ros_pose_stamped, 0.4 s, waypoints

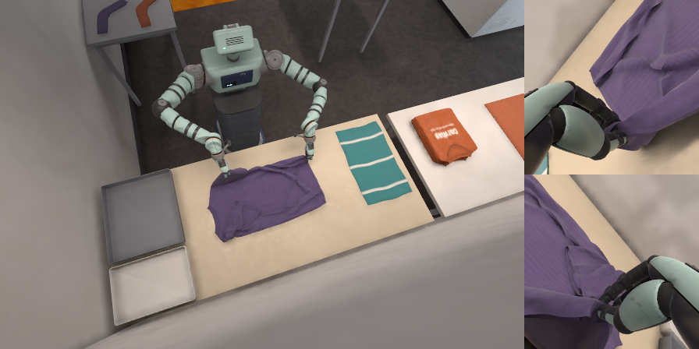R 639 -200 180, 8 1 -100, 99 8 8, 0, tips 13 37 103, 18 48 105, 2 44 104. L 629 280 83, 0 0 -100, -100 0 0, 0, tips 13 -35 103, 17 -48 105, 5 -47 105. Base. Camera 1124 -188 1430, -32 12 -94, 29 96 3
right_pose: {position: {x: 0.6392, y: -0.2004, z: 0.1805}, orientation: {x: 0.677, y: 0.735, z: 0.029, w: 0.026}}
right_gripper: {position: 0.0000}
right_thumb: {thumb_x: 0.0128, thumb_y: 0.0365, thumb_z: 0.1028}
right_index: {index_x: 0.0176, index_y: 0.0476, index_z: 0.1053}
right_middle: {middle_x: 0.0021, middle_y: 0.0438, middle_z: 0.1037}
left_pose: {position: {x: 0.6295, y: 0.2796, z: 0.0833}, orientation: {x: -0.708, y: 0.706, z: 0.000, w: 0.001}}
left_gripper: {position: 0.0000}
left_thumb: {thumb_x: 0.0135, thumb_y: -0.0354, thumb_z: 0.1031}
left_index: {index_x: 0.0174, index_y: -0.0481, index_z: 0.1054}
left_middle: {middle_x: 0.0048, middle_y: -0.0466, middle_z: 0.1046}
base: {forward: 0.0000, left: 0.0000, turn_left: 0.000}

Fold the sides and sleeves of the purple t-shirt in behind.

right_pose: {position: {x: 0.6742, y: -0.2003, z: 0.1884}, orientation: {x: 0.674, y: 0.737, z: 0.031, w: 0.031}}
right_thumb: {thumb_x: 0.0171, thumb_y: 0.0652, thumb_z: 0.0851}
right_index: {index_x: 0.0156, index_y: 0.0236, index_z: 0.0933}
right_middle: {middle_x: 0.0040, middle_y: 0.0359, middle_z: 0.0996}
left_pose: {position: {x: 0.6432, y: 0.2808, z: 0.0864}, orientation: {x: -0.708, y: 0.706, z: -0.001, w: 0.002}}
left_thumb: {thumb_x: 0.0177, thumb_y: -0.0649, thumb_z: 0.0857}
left_index: {index_x: 0.0163, index_y: -0.0245, index_z: 0.0933}
left_middle: {middle_x: 0.0040, middle_y: -0.0369, middle_z: 0.0995}
base: {forward: 0.0001, left: 0.0000, turn_left: 0.000}
